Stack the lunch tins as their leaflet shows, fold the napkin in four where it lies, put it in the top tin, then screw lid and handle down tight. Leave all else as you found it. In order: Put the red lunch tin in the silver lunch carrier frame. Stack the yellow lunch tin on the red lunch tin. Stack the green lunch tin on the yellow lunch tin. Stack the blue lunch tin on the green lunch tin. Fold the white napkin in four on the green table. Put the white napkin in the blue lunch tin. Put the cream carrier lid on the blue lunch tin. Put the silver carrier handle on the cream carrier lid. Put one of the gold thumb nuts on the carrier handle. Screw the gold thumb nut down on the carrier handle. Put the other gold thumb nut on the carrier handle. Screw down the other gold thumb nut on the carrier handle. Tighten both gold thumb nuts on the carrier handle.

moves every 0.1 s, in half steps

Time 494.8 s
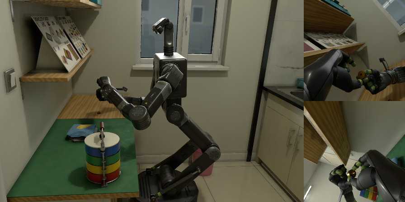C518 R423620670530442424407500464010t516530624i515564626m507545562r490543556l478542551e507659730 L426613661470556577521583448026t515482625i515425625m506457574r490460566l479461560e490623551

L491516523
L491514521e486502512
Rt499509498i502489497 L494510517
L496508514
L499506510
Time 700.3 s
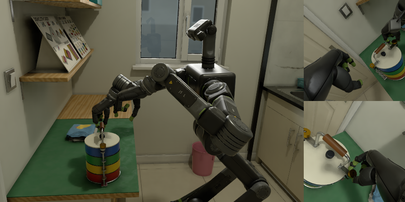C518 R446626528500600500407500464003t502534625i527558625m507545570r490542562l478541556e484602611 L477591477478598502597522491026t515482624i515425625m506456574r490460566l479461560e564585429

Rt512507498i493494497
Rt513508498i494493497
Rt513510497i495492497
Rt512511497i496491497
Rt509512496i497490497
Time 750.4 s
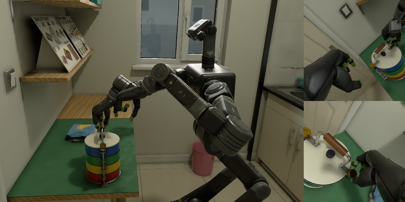C518 R446626528500600500407500463006t505532625i522561625m506545570r490541562l478541556e484603611 L477591477478598502597522491026t515482624i515425625m506456574r490460566l479461560e564585429

Rt512509497i494493497
Rt512511497
Ri497491497
Rt504500500i498502500
Rt502497500i499505500
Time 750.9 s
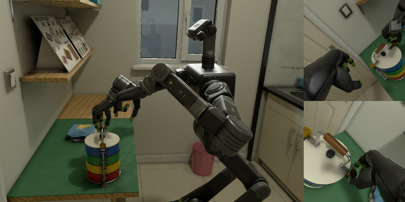C518 R446626528500600500407500463011t513529625i515564625m506545570r490541562l478541556e484603611 L477591477478598502597522491026t515482624i515425625m506456574r490460566l479461560e564585429

Rt501496499i500505500
Rt497497499i503504500
Rt491500500i509500500
Rt486505500i513495500
Rt486508500i512492500
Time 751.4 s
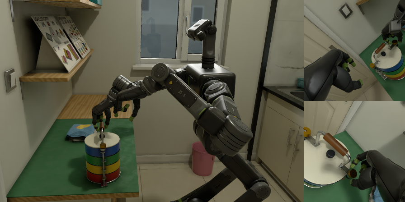C518 R446626528500600500407500464013t502528625i527566625m506545570r490541562l478541556e484603611 L477591477478598502597522491026t515482624i515425625m506456574r490460566l479461560e564585429

Rt493509500i506492500
Rt502510500i499491499
Rt509511500i494489498
Rt510511499i494490497
Rt510507500i495494498
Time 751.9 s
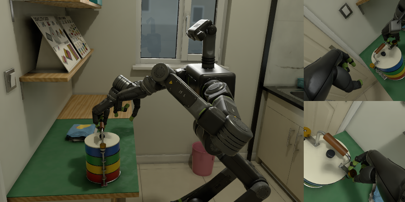C518 R446626528500600500407500464000t500536625i528558625m506545570r490541562l478541556e484603611 L477591477478598502597522491026t515482624i515425625m506456574r490460566l479461560e564585429

Rt510506500
Rt511506499i495494497
Rt512507499i495494497
Rt512508498i494494497
Rt512509497i494493497
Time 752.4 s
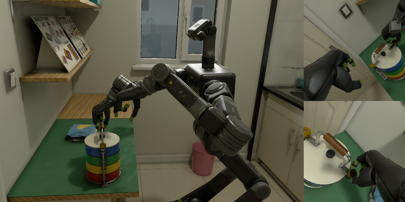C518 R446626528500600500407500463007t506531625i521562625m506545570r490541562l478541556e484603611 L477591477478598502597522491026t515482624i515425625m506456574r490460566l479461560e564585429

Rt512510497i495492497
Rt511511497i496491497
hold
Rt503498500i498503500
Rt501496500i500506500
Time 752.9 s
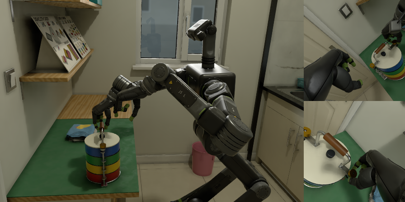C518 R446626528500600500407500463012t514528625i515565625m506545570r490541562l478541556e484603611 L477591477478598502597522491026t515482624i515425625m506456574r490460566l479461560e564585429

Rt499496500i502505500
Rt493499500i507502500
Rt487503500i511497500
Rt486507499i513493500
Rt491508499i509493500
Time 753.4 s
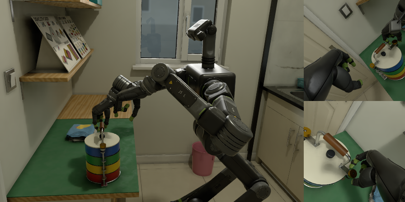C518 R446626528500600500407500464010t500530625i529564625m506545570r490541562l478541556e484603611 L477591477478598502597522491026t515482624i515425625m506456574r490460566l479461560e564585429

Rt499509499i502492499
Rt506511500i496490498
Rt509511499i493489497
Rt510507500i495493498
Ri496494498
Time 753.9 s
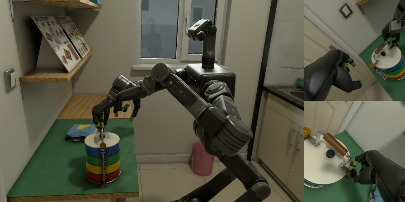C518 R446626528500600500407500464002t501535625i527559625m506545570r490541562l478541556e484603611 L477591477478598502597522491026t515482624i515425625m506456574r490460566l479461560e564585429

Rt511506499i496494497
Rt511507499i495494497
Rt512507498i494494497
Rt512508497i494493497
Rt512509497i494492497
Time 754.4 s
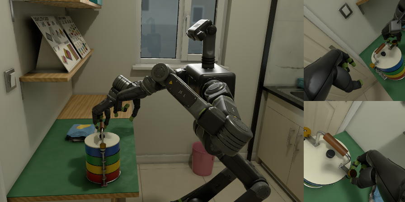C518 R446626528500600500407500463008t508531625i520563625m506545570r490541562l478541556e484603611 L477591477478598502597522491026t515482624i515425625m506456574r490460566l479461560e564585429

Rt511511497
Rt509512497i497491497
Rt503500500i498503500
Rt502496500i499505500
Rt500496500i500505500
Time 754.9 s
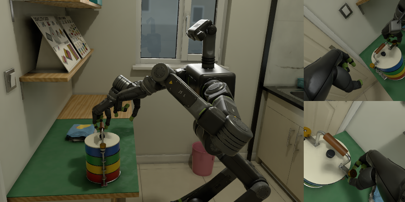C518 R446626528500600500407500463014t514527625i515567625m506545570r490541562l478541556e484603611 L477591477478598502597522491026t515482624i515425625m506456574r490460566l479461560e564585429

Rt496498500i504503500
Rt490501500i510499500
Rt486506500i514495500
R502498502t488508499i512493500
Rt495509499i504492500
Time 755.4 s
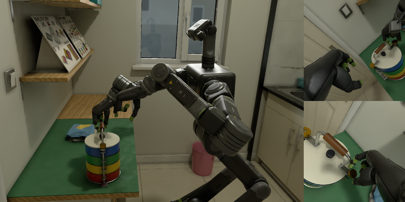C518 R446626528500600500407500464010t500530625i530565625m506545570r490541562l478541556e484603611 L477591477478598502597522491026t515482624i515425625m506456574r490460566l479461560e564585429

Rt503510499i497490498
Rt509511499i494489497
Rt511507500i495492498
Ri496494498
Rt510506500i496494498
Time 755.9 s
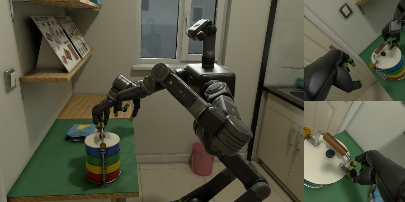C518 R446626528500600500407500464002t501535625i527558625m506545570r490541562l478541556e484603611 L477591477478598502597522491026t515482624i515425625m506456574r490460566l479461560e564585429

Rt510507499i495494497
Rt511507498i494494497
Rt512508498i494494497
Rt512509497i494493497
Rt512510497i495492497
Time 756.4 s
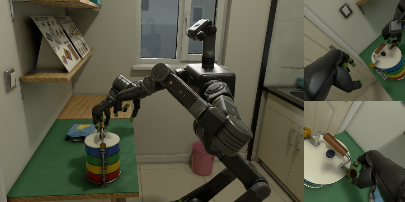C518 R446627528500600500407500463009t508530625i519563625m506545570r490541562l478541556e484603611 L477591477478598502597522491026t515482624i515425625m506456574r490460566l479461560e564585429

Rt511511497i496491497
Rt505500500i497502500
Rt503498500i499504500
Rt502496500i500506500
Rt498497500i502504500
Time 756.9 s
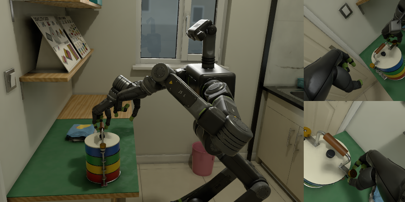C518 R446626528500600500407500463015t514526625i516568625m506545570r490541562l478541556e484603611 L477591477478598502597522491026t515482624i515425625m506456574r490460566l479461560e564585429

Rt492499500i508501500
Rt486504500i512496500
Rt486508499i513493500
Rt492509499i507492500
Rt501509499i501491499
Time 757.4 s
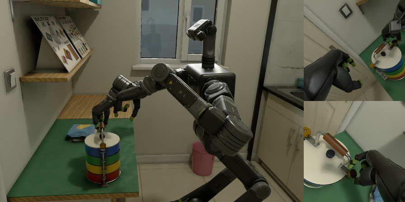C518 R446626528500600500407500464005t498533625i531562625m506545570r490541562l478541556e484603611 L477591477478598502597522491026t515482624i515425625m506456574r490460566l479461560e564585429

Rt508511500i495489498
Rt510511500i494489497
Rt510507500i495494498
Rt510506500
Rt510506499i495494497
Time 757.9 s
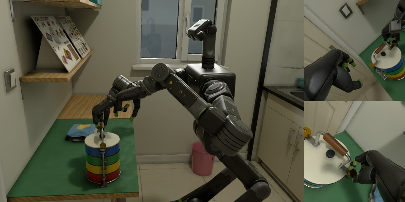C518 R446626528500600500407500464002t501535625i527559625m506545570r490541562l478541556e484603611 L477591477478598502597522491026t515482624i515425625m506456574r490460566l479461560e564585429

Rt511506499i494494497
Rt512507498i494494497
Rt513508498i495494497
Rt513510497i495493497
Rt512511497i496492497
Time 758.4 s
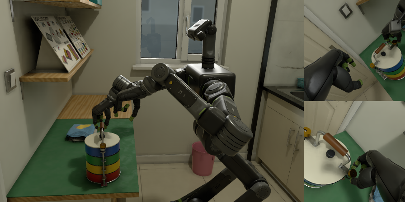C518 R446627528500600500407500463009t509530625i518563625m506545570r490541562l478541556e484603611 L477591477478598502597522491026t515482624i515425625m506456574r490460566l479461560e564585429

hold
Rt504498500i498503500
Rt502496500i498506501
Rt500496500i500506500
Rt495498500i505503500
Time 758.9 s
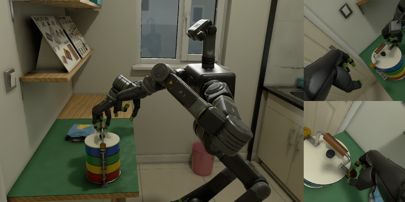C518 R446626528500600500407500463015t513526625i515569625m506545570r490541562l478541556e484603611 L477591477478598502597522491026t515482624i515425625m506456574r490460566l479461560e564585429

Rt489502500i511498500
Rt486506500i514494500
Rt489508499i510492500
R502498502t497509499i503492499
Rt505511499i496490498
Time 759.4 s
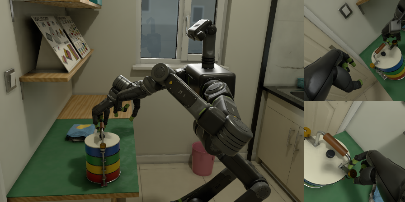C518 R446626528500600500407500464003t499535625i530560625m506545570r490541562l478541556e484603611 L477591477478598502597522491026t515482624i515425625m506456574r490460566l479461560e564585429

Rt509512499i494489497
Rt510507500i495493498
Rt510506500
Rt510506500i496494498
Rt511506499i495494497
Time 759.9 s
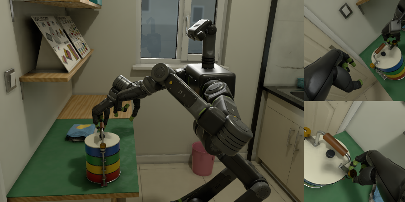C518 R446626528500600500407500463002t502535625i526559625m506545570r490541562l478541556e484603611 L477591477478598502597522491026t515482624i515425625m506456574r490460566l479461560e564585429

Rt512507498i494495497
Rt513507498i494494497
Rt513509497i495493497
Rt512510497i495492497
Rt511511497
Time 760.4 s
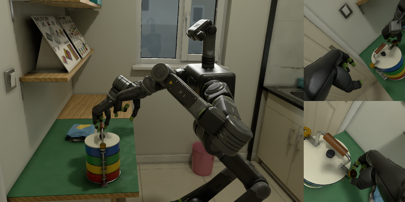C518 R446627528500600500407500463009t509530625i517563625m506545570r490541562l478541556e484603611 L477591477478598502597522491026t515482624i515425625m506456574r490460566l479461560e564585429

Rt506499500i497503500
Rt504497500i499505500
Rt502496500i499506500
Rt497497500i503504500
Rt491500500i509500500
